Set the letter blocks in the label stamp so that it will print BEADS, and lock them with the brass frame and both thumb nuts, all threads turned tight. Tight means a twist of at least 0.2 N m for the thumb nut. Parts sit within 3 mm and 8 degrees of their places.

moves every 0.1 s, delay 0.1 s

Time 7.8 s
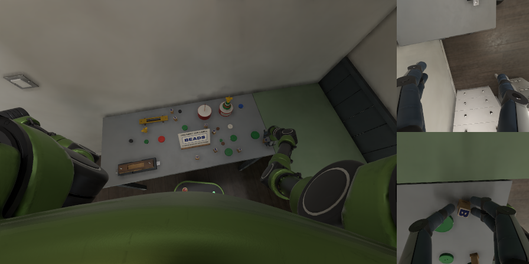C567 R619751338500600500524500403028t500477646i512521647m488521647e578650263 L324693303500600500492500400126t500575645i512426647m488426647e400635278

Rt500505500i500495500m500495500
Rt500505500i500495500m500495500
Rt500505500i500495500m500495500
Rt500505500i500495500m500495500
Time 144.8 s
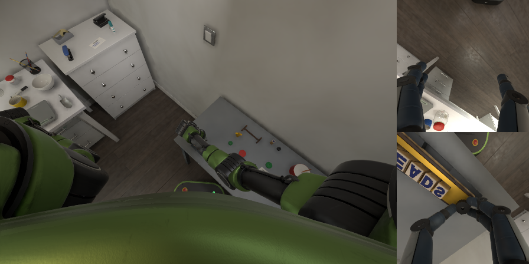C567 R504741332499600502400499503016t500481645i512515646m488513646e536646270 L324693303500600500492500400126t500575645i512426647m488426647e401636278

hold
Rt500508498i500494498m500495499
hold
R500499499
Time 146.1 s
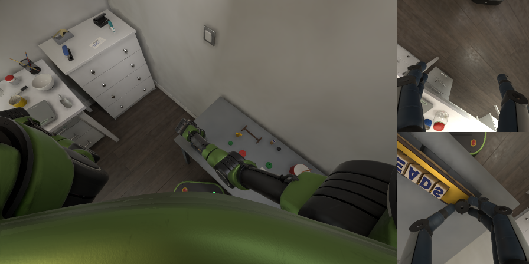C567 R503741332498600500400498491023t500477646i512518647m488517646e535646271 L324693303500600500492500400126t500575645i512426647m488426647e401636278

R502498498501429499500i500504500m500504500
R502499498502428499500t500505500i500495500m500496500
R502500499502428499500
R502501500502432500500t500505500
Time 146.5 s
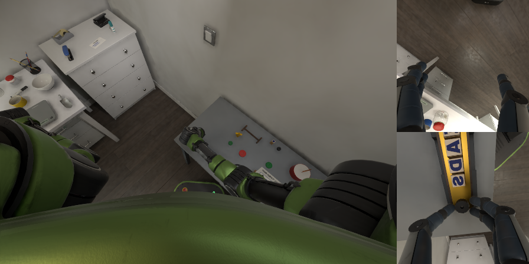C567 R503741332499600499436499423024t500478646i512519647m488518647e544651260 L324693303500600500492500400126t500575645i512426647m488426647e401636278

R502500500502451500500t500501499i500499499m500500499
R501500500502477501500t500505498i500497499m500498499
R501500500502511501500t500510496i500493497m500494498
R501500499501539501500t500512495i500490496m500491497
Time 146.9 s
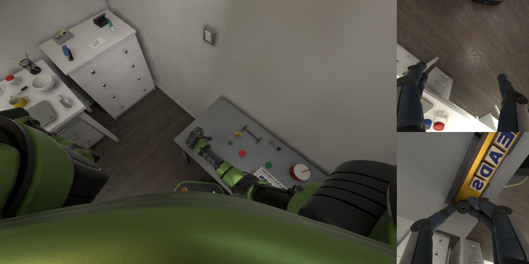C567 R503741332499600500479500402019t500480645i512517647m488516646e550653253 L324693303500600500492500400126t500575645i512426647m488426647e400636278

R501500499500558500500t500511496
R500499499500567500500i500491497
R500499500500571500500m500492497
R500499500500573500500
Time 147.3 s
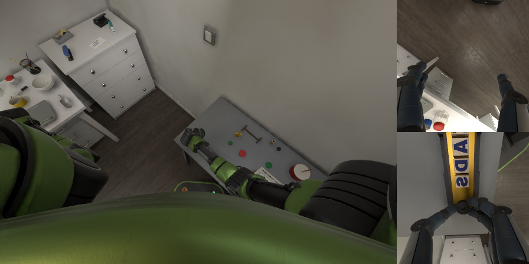C567 R503742332498600500427499431017t500481644i512516646m488515646e545652258 L324693303500600500492500400126t500575645i512426647m488426647e401636278

R501498500499573499500
R501498500499569499500t500508497i500493498m500494498
R501498500499550499500t500503499i500498499m500498499
R501498500499524499500t500499500i500501500m500501500
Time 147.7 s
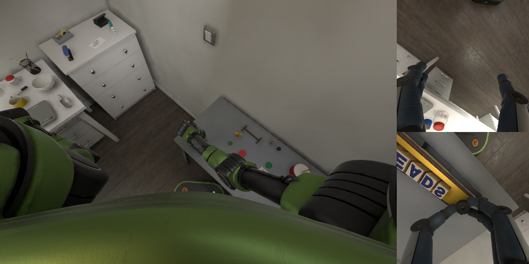C567 R503742332498600501400498502017t500481644i512515646m488514645e536647271 L324693303500600500492500400126t500575645i512426647m488426647e401636278

R501497500499489500500t500498500i500502500m500502500
R500497499500461500500t500497500i500503500m500503500
R500497498500442500500
R501498498501433499500
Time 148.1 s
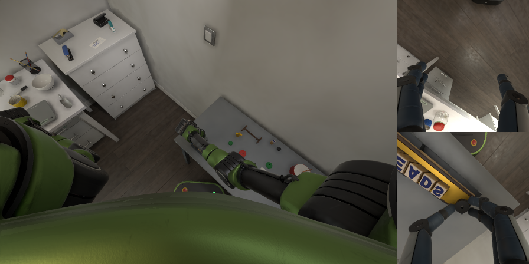C567 R504741332499600500401499490023t500478645i512518646m488517646e536646271 L324693303500600500492500400126t500575645i512426647m488426647e401636277

R502498498501429499500i500502500m500503500
R502499499502428499500t500502501i500497501m500498501
R502500499502428499500t500503501m500497501
R502501499502432500500t500503501
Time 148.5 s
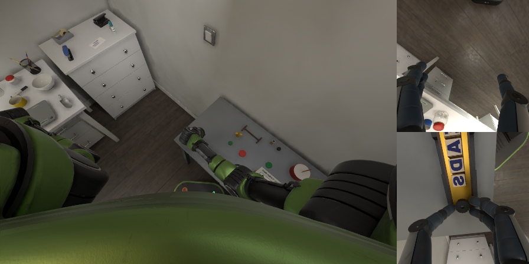C567 R503741332499600499436499423023t500478645i512519647m488518646e544651260 L324693303500600500492500400126t500575645i512426647m488426647e401636278

R502501499502451500500t500504500i500497500
R502500500502477501500t500503499i500497499m500498499
R501500500501511501500t500507497i500494497m500494498
R501500499500539501500t500510496i500491496m500491496
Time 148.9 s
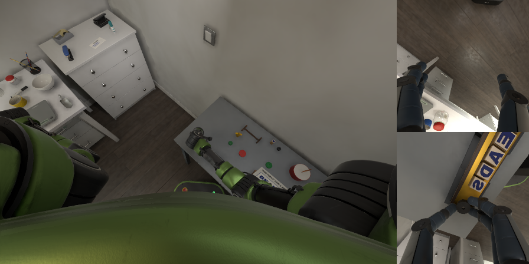C567 R503741332499600500479500402019t500481645i512517647m488516647e551653252 L324693303500600500492500400126t500575645i512426647m488426647e401636278

R500500500500558500500t500507497i500493497m500493497
R500499500500567500500t500508498m500493498
R501499500500571500500t500509497i500493498m500493498
R501498500500573500500t500510497i500492498m500492498
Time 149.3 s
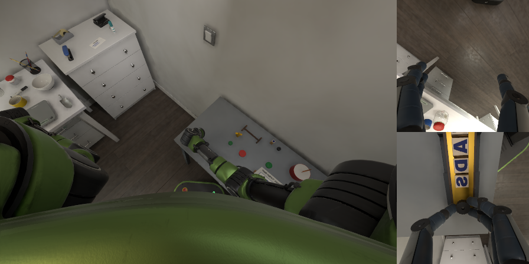C567 R503742332498600500427499431017t500481645i512515646m488515646e545652258 L324693303500600500492500400126t500575645i512426647m488426647e401636278

R501498500499573499500t500512496i500491498m500491497
R501498500499569499500t500509497i500493498m500493498
R501498499499550499500t500503499i500498499m500498499
R501498499499524499500t500499500i500501500m500501500
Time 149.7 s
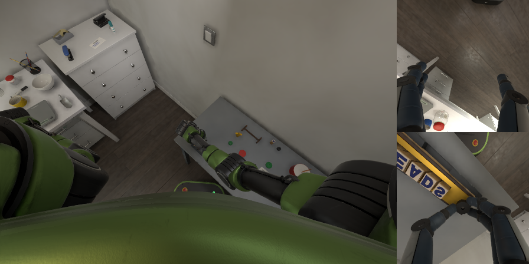C567 R504742332499600501400498502017t500481645i512515646m488514646e536646271 L324693303500600500492500400126t500575645i512426647m488426647e401636278

R500498499499489500500t500498500i500502500m500503500
R500497499500460500500t500497500i500503500m500503500
R500497499500441500500t500497500i500503500m500503500
R501498498501433499500
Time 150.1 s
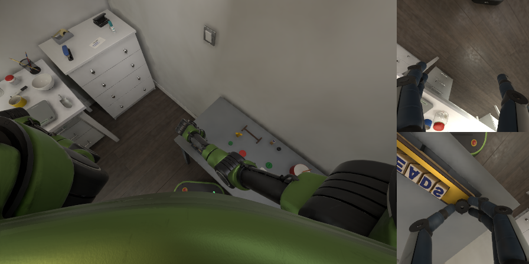C567 R504741332499600500401499490023t500478645i512518647m488517646e536646271 L324693303500600500492500400126t500575645i512426647m488426647e401636277

R502498499501430499500
R502499499502429499500t500503500i500496500m500497500
R502500499502428500500t500504500
R502501499502432500500
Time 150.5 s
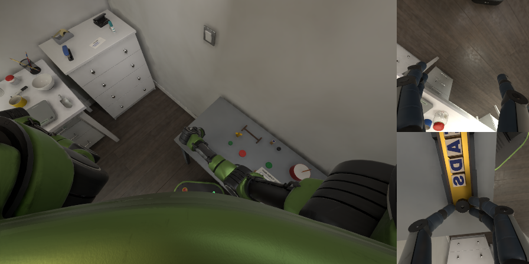C567 R503741332499600499435499424023t500478645i512518647m488517646e544651260 L324693303500600500492500400126t500575645i512426647m488426647e401636278

R502501499502451500500t500504501i500499500
R501500500502477500500t500502500i500497499m500499500
R501500500501511501500t500506497i500493497m500495498
R501500499500539501500t500509496i500490496m500492497
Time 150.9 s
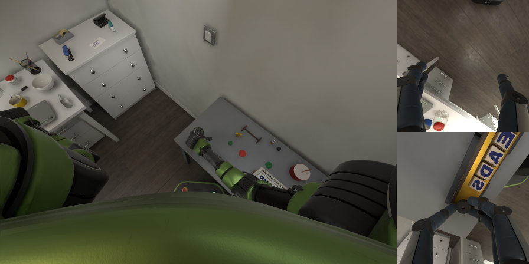C567 R503741332500600500479500402019t500480646i512517647m488516646e551653253 L324693303500600500492500400126t500575645i512426647m488426647e400636278

R501500499500558501500t500507497i500492497m500494498
R500499500500567500500i500493498m500494498
R500499500500571500500t500509497i500492498m500493498
R500499500500572499500t500510497i500491498
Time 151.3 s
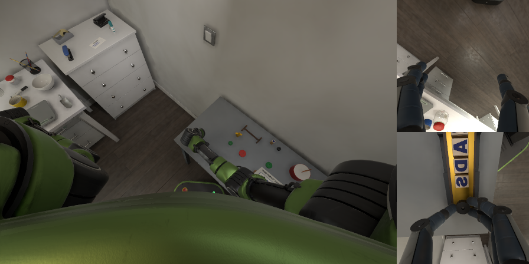C567 R504742332498600500427499431017t500481645i512515646m488515646e545652258 L324693303500600500492500400126t500575645i512426647m488426647e401636278

R501499500499573499500t500512496i500491497m500492498
R501498500499569499500t500509497i500493498m500495498
R501498500499550499500t500503499i500498499m500498499
R501498499499524499500t500499500i500501500m500501500
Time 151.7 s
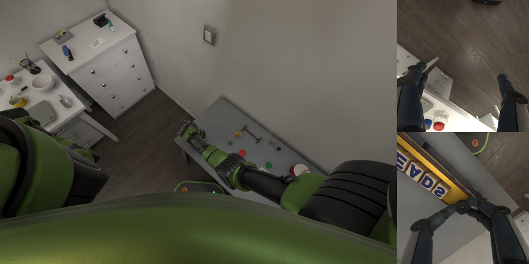C567 R504742332498600501400498502017t500481645i512515646m488514646e536646271 L324693303500600500492500400126t500575645i512426647m488426647e401636278

R500498499500489500500t500498500i500502500m500503500
R500497499500461500500t500497500i500503500m500504500
R501497499500442500500
R502497498501433499500
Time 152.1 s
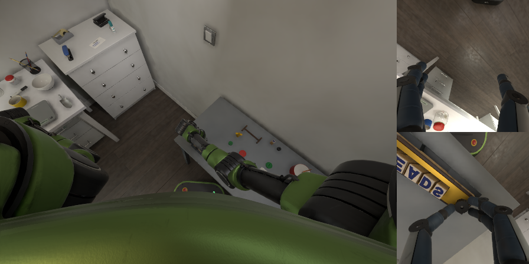C567 R503741332499600501401499490023t500477645i512518647m488517646e536646271 L324693303500600500492500400126t500575645i512426647m488426647e401636277

R502498498501429499500t500499500
R501499499502428499500t500503501i500496500m500498501
R502500499502428500500m500497501
R502501499502432500500t500504500
